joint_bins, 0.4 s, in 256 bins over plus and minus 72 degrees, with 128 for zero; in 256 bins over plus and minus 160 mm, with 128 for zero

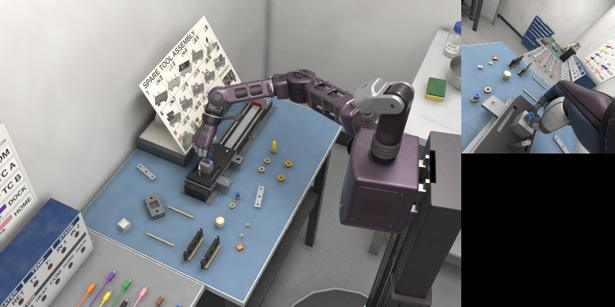R joints 68 49 -76 66 117 -63 -70, 552 -221 988, 1 7 -100, 27 96 7, 7, tips 12 25 105, 13 53 105, 5 37 62, -8 33 55, -18 33 50. Torso joints 774. Base. Camera 199 943 2391, 15 -64 -75, -98 -21 -2

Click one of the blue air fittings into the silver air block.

132 127 124 131 121 128 136 0 128 133 128 128 125 128 128 128 128 128 128 128 128 128 128 128 128 128 128
